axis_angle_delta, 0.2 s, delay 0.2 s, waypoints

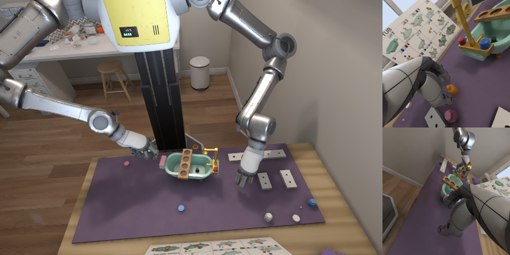R 445 -36 121, -1 0 -100, 20 98 0, 57, tips 13 14 134, 26 87 136, 7 87 135, -11 44 71. L 550 357 56, 2 -1 -100, -86 50 -2, 42, tips 14 -22 134, 26 -80 135, 7 -80 135, -11 -43 71. Base. Camera 947 163 780, -69 0 -72, 6 100 -5

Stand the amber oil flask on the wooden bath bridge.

right position: 0.0 0.0 0.1; rotation: 0.01 0.88 0.47 0.2; gripper: 5.8; thumb: 0.0 0.0 0.0; index: 0.0 0.0 0.0; ring: 0.0 0.0 -0.1
left position: 0.0 -0.1 -2.2; rotation: 0.02 0.16 -0.99 0.4; thumb: 0.0 -0.1 0.0; index: 0.0 0.0 0.0; middle: 0.0 0.0 0.0; ring: 0.0 0.0 0.0
base: 0.0 0.0 0.0
